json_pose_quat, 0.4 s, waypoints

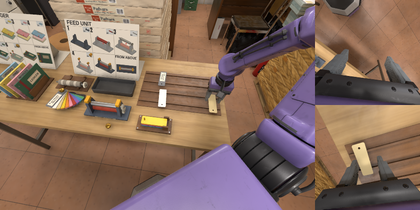R 350 -463 69, 0 1 -100, 65 76 1, 49. L 371 416 254, 0 0 -100, 0 100 0, 94. Base. Head -27 56. Camera 113 -32 617, 50 -25 -83, -45 -89 0
{"right": {"position": [0.350, -0.463, 0.069], "rotation": [0.001, -0.344, -0.939, -0.004], "gripper": 0.049}, "left": {"position": [0.371, 0.416, 0.254], "rotation": [0.001, 0.000, 1.000, 0.000], "gripper": 0.094}, "base": [0.000, 0.000, 0.000], "head": [-0.471, 0.979]}

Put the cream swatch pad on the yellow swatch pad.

{"right": {"position": [0.347, -0.483, 0.029], "rotation": [0.001, -0.304, -0.953, 0.001]}, "left": {"position": [0.371, 0.416, 0.253]}}
